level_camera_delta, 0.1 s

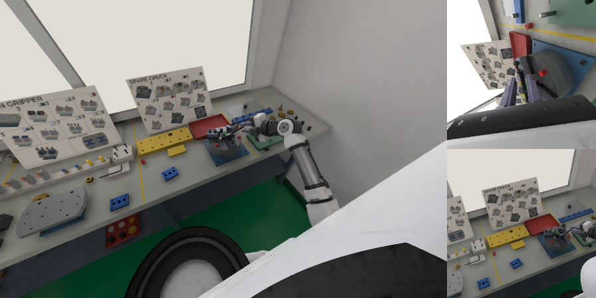R 95 455 536, -61 50 62, 32 86 -39, 21. Base. Head -26 49. Camera 1454, 0 75 66, 100 0 0

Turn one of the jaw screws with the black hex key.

R505491491500500500500 B500500500
